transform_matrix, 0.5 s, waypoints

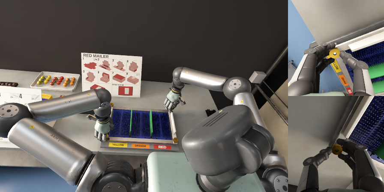R 628 -67 44, -7 0 -100, -51 86 3, 23, tips 0 -19 145, 23 11 145, 0 22 148, -23 11 145. L 400 330 44, 5 0 -100, 89 -45 5, 23, tips 0 18 145, 23 -11 144, 0 -23 147, -23 -10 145. Base. Camera -83 214 806, 73 -9 -68, -2 -99 11
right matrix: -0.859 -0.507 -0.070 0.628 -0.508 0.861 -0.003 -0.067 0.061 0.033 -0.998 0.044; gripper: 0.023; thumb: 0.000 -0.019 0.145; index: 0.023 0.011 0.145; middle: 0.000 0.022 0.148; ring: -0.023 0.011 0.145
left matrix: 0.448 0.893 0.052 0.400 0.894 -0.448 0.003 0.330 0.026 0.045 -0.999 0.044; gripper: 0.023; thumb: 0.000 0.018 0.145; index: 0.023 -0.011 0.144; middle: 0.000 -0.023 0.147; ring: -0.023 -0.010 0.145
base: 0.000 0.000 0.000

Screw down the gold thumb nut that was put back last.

right matrix: -0.859 -0.508 -0.069 0.628 -0.509 0.861 -0.004 -0.067 0.062 0.032 -0.998 0.044; gripper: 0.008; thumb: 0.000 -0.011 0.143; index: 0.023 0.009 0.145; middle: 0.000 0.012 0.145; ring: -0.023 0.010 0.145
left matrix: 0.998 -0.006 0.062 0.398 -0.006 -1.000 0.001 0.330 0.062 -0.001 -0.998 0.044; gripper: 0.008; thumb: 0.000 0.011 0.143; index: 0.023 -0.012 0.145; middle: 0.000 -0.012 0.144
